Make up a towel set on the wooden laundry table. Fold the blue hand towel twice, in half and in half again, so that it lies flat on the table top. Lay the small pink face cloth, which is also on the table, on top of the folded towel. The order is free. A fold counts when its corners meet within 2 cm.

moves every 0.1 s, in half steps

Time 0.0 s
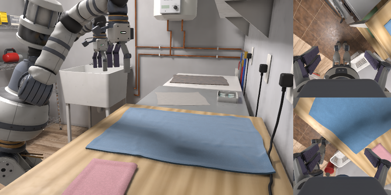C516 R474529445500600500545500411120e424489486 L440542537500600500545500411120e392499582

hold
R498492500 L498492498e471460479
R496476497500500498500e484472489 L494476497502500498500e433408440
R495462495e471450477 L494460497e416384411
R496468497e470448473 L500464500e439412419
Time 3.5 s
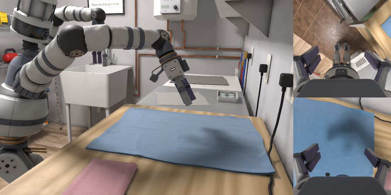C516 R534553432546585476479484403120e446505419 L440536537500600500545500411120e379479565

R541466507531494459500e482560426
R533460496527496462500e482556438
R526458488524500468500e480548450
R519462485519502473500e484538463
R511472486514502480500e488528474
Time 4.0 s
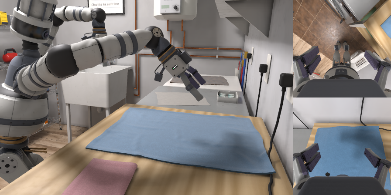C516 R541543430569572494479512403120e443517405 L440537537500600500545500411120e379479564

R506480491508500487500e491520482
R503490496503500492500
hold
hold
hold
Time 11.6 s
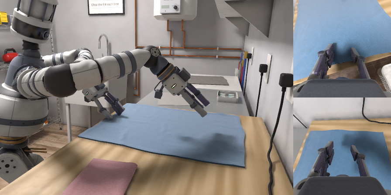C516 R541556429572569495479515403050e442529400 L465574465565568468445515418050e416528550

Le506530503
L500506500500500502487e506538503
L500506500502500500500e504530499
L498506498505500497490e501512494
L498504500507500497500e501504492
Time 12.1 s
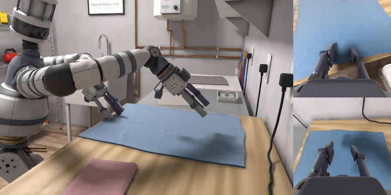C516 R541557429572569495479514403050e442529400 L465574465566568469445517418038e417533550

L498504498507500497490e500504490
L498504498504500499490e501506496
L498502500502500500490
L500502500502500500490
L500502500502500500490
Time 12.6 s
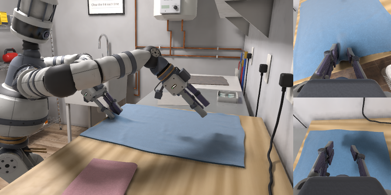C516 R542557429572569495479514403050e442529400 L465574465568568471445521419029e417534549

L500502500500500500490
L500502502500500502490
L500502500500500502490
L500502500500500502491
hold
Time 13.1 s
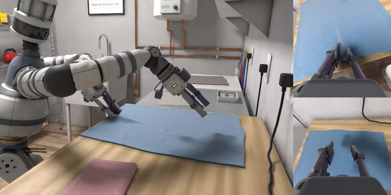C516 R541557429572569495479515403050e442529400 L465574465567568471445521419020e417534549

hold
hold
L498502500500500500500
L498504500500500500497
hold
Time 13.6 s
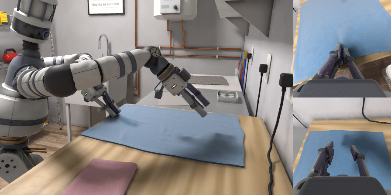C516 R542557429572569495479515403050e442529400 L465574465568568471445521419005e417534549

hold
hold
hold
L500504500500500502490
hold
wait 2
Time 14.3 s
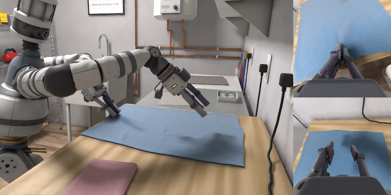C516 R541557429572569495479514403050e442529400 L465574465568568471445521419004e417534549

R530520503500498498500
R558538506499498496500
R572550506499496496500
R568546507499496494500
R556548505
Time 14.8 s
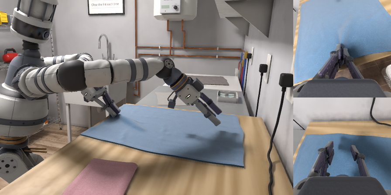C516 R555566430573568496481515403050e450527408 L465574465568568471445521419004e417534549

R540548505499498496500
R522542502
R508534499500498498500
R502520500
R500510500500500500490
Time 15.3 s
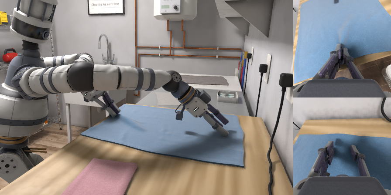C516 R560574431575566497483515403050e453529412 L465574465568568471445521419004e417534549

R500510500504500501490
R498510498508500499490
R498508498508500499500
R500508500508500501490
R500506498506500501490
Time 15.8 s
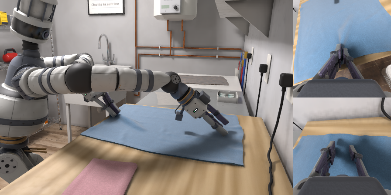C516 R560574431576565500483520403041e452530411 L465574465568568471445521419004e417534549

R500506498504500501490
R500506500502500502490
hold
R500504500502500502490
R500504498500500500490
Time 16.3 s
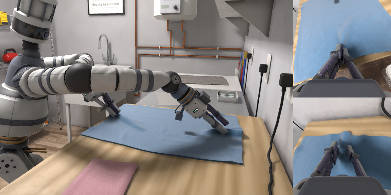C516 R560574431576565501483522404025e452530411 L465574465568568471445521419004e417534549

R501506496500500500490
R500506498500500502490
R501506496500500502492
hold
hold
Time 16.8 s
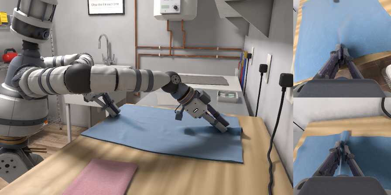C516 R560574431576565502483522404008e452530410 L465574465568568471445521419004e417534549

hold
R500508498
hold
R500508498498500502500
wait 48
R500474486494506501500 L499470496493504505500
R498440475488510500500 L499436492486510508500
R494416475486512500500e495476505 L499416492482514509500
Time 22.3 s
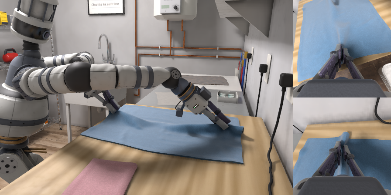C516 R560568428576565497480518404008e451528410 L465567464565568466442516420004e417531551

R490418474486512500500 L497420491482514509500e496486522
R491424472486512500500 L500426490482514509500e497492518
R491428468486514500500 L500430488482514509500e498494512
R491432468486514502500 L498432489482514509500e498488512
R489432468486514502500 L498432487480514509500e494474513
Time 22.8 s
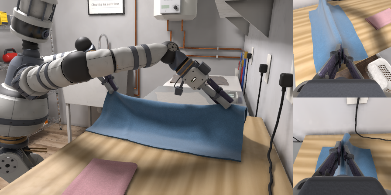C516 R557548421575564481470507405008e450522412 L464548462554567448432498427003e416527554

R488434465486516500500 L500436488482516509500e492472509
R488434465486516500500 L500438488482516509500e493474505
R486442463486516502500 L498444487482516511500e496486499
R486444461486516502500 L498446486482516511500e497490495
R485444459486516500500 L497448483482516509500e498488489
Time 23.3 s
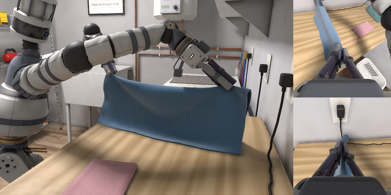C516 R554532411571561464458496410006e450515415 L464532458539561432423481439003e414521554

R484454463486514500500 L498456486482516509500e497488491
R490470476490510500495 L500470490e497492493
R497488491
hold
hold
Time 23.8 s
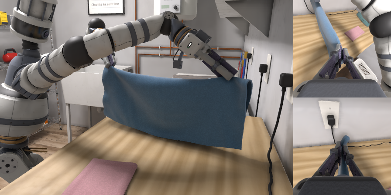C516 R552525406568558455451489413004e450512417 L464525456532557425420474446003e414520553

hold
L500500500500502502500
hold
hold
hold
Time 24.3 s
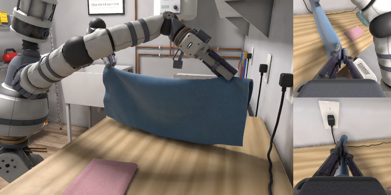C516 R552525406568558455451490413004e450512417 L464525456531557424420473447003e414520552

hold
hold
hold
hold
hold
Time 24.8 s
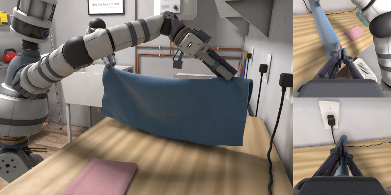C516 R552525406568558455451490413004e450512417 L464525456531557424420473447003e414520552

hold
hold
hold
hold
hold
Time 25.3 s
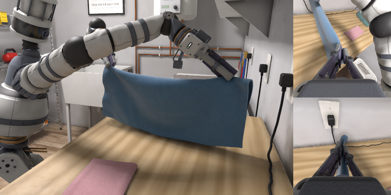C516 R552526406568558455451490413004e450512417 L464525456531557424420473447003e414520552

hold
hold
hold
R509522516505498497500 L509520516500496500500e498496522
R519540534512498492500 L520540536502492498500e499500540
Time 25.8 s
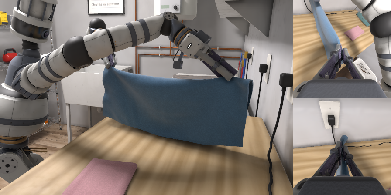C516 R552527407568558456452491413004e450513417 L464527457532558425420473446003e414519554

R533544556519496485500 L534542563506490499500e500508549
R542532574525494482500 L543530578510488500500e499506542
R546528585530492479500 L548526587510484500500e494504548
R548532587532492477500 L550532590511482498500e494506546
R546540585530492477500 L550542588511482498500e494512546
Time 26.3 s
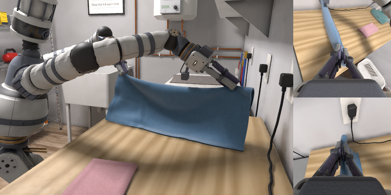C516 R562536426579555471455518412004e454517421 L475536477542562433427479435003e413521567

R545550581528494478500 L549550583511484498500e495516542
R542562576526494478500 L544560576509484497500e495522540
R540566574526496480500 L542564572509486497500e494524535
R535576567525496482500 L537572567509486497500e497530532
R534582561521496483500 L536578563509486497500
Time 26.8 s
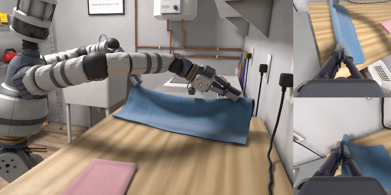C516 R573553445588545485463544418004e460525428 L486552497551565444436486424003e411528577

R529578554519496483500 L531574554507488497500
R524570547517496485500 L526568547507492497500
R520564538514496488500 L520562540504492499500
R515552529510498491500 L515550529504494499500e498526512
R507530517 L508526515502496498500
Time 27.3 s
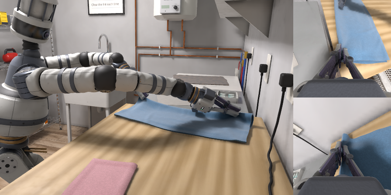C516 R579570457593537493471559424004e465535436 L493569508557566451442490419003e411535582

R503510507502500498500 L503510507
hold
hold
hold
hold
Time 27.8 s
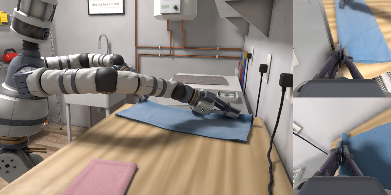C516 R579571457593536493471559425004e465536436 L493570509557566452442491419003e410536582

hold
R500500498500500500526 L500500500500500500526
hold
R500500500
L500498500
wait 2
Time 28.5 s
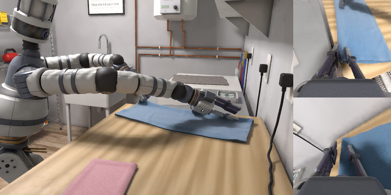C516 R580571457593536493471559425030e465536436 L493570509557566452442491419026e411536582

hold
hold
R498480502500500500504 L495494503
R493438503 L488482510
R483410507500496502507 L479470517500500500503
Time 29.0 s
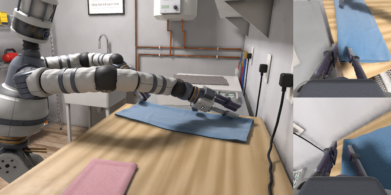C516 R579566458593536493471559425032e464533435 L492568510557566452442491419030e410535584

R467416513495490505500 L476468520
R459442517488482510500 L476468520500500500504
R452474520484476513500 L477470518
R446496521483472517500 L476468520
R444506521483472517500e477492458 L474470520e484488522
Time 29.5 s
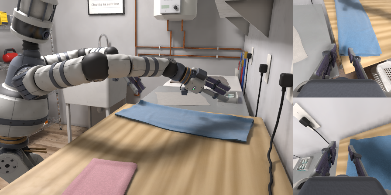C516 R568553462590544504480549415037e459523425 L486560515558566452443491419034e405530590

R444508519483472517503 L472472520502498502500e484490520
R444508521483472517500 L471476517
R444508521483472519500 L467480517502498500500
R444506521483472519500 L465484516502496500503
R444506521483470519500 L463486516502496502503
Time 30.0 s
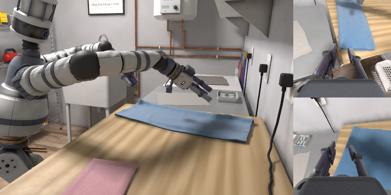C516 R553555467580558517496533406040e454521417 L477554520559567454445492417034e400526597

R444508521481470517500 L459490515502494502503
R444508521481472517500 L459492513504494503503
R444508519483472517500 L459494513504494503503
R444506519483472519503 L459494513504496503500
R444508519483472519500 L459494513504496501500e479492519
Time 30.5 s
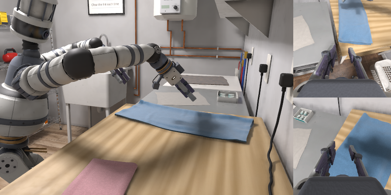C516 R538556472565572525517518403040e451520413 L467552523560568459449493414037e393521602

R442506521483472519504 L459494515504494501500
R442508521481472517500 L459494513502494502500
R444504519481472517505 L459492513502494502500
R444506519483472519500 L459494513504494503500
R444506521483472519500 L459494513504494503500
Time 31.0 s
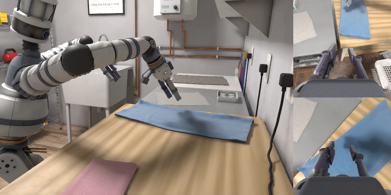C516 R523558477547585526539506408045e450517414 L456550527562570464455495411037e387518606

R444506519483472517500 L459494513504496503500
R442506519481472517500 L459492513502494502500
R442506519481472517500e507492517 L459492513504494503500e478492510
R444506519483472519503 L459494513504494503500
R444508519483472519500 L459494513504494503500
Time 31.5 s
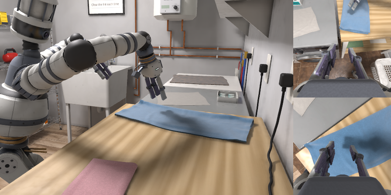C516 R508559481528594520561499420045e451514417 L445548531563571469459497409037e380515609

R444506519481472517500 L459494513504494501500
R442504519481472517500 L457494513504494501500
R442504519483472519504 L459492513502494502500
R442506519483472519500 L459492513502494502500
R444506519481472517500 L459494513504496503500
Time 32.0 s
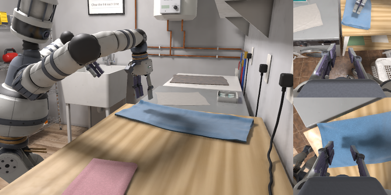C516 R494560486510599509579498438049e452510424 L434546534565572475465499406037e373512612

R442506519481472517500 L459494513504494503500
R453504514485478516500 L468494511
R474502508 L483496505
L496500501
Le506506501
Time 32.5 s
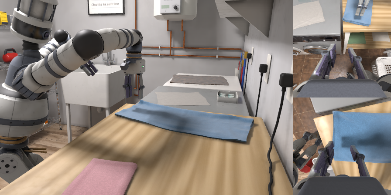C516 R484561489500600500587500451049e453508429 L427545536565573477467500406037e368510613

hold
hold
hold
R501528504e508514499
R501556508500502500500e514524500
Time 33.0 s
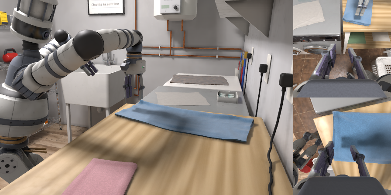C516 R484563489500600500587500451049e454509429 L427545536564573478467500406037e368510613

R501562506500504500500
R500548502
R498536500
R500526500
R500516500
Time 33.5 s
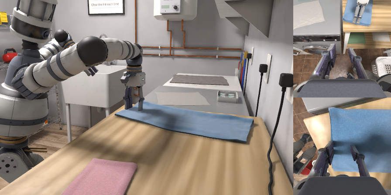C516 R484575490500600500586500449049e456512429 L427545536564573477467500406037e368510613

R500508500
R500508500500500500490
R500508500500500502490
R502506500500500502490
hold
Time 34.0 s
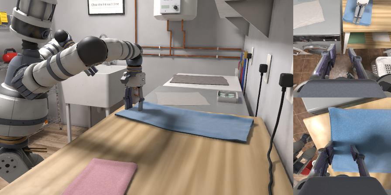C516 R484575490499600500586500449049e456512429 L427545536564573477467500406037e368510613

hold
R500508500500500500496
hold
hold
R503508496500500500490
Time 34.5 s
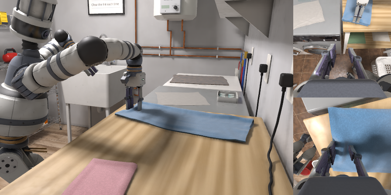C516 R484574490500600500586500449038e456512429 L427545536564573477467500406037e368510613

R507508493500500500490
R512508492500500502490
R514508490500500502490
R514508490500500500490
R514506488
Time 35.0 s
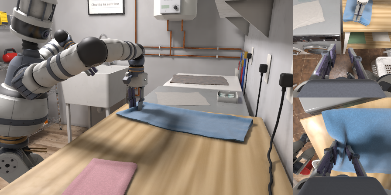C516 R487575489499600500586501449028e456513429 L427545536564573477467500406037e368510613

R512506490
R507508495498500500500
hold
R502506498
R502506498500500500490
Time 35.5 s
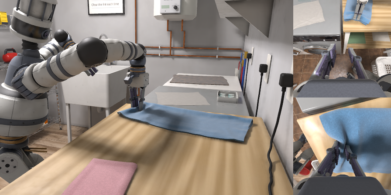C516 R488574488500600500586500449018e456513429 L427545536564573477467500406037e368510613

R502508498500500500491
R502506498500500500491
R502506498498500500491
R502506498498500500494
R500506498500500500495
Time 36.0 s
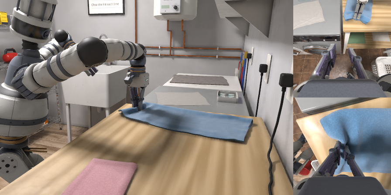C516 R488575488500600500586500449009e456513429 L427545536564573477467500406037e368510613

hold
hold
hold
hold
R518476489
R538446478e499492506
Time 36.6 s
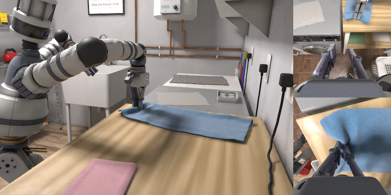C516 R489573487500600500586500449008e456513428 L427545536564573477467500406037e368510613

R549426474e498488510
R547426474498500500500
R551426474497500495500
R556432471495500493500
R561438466494500489500
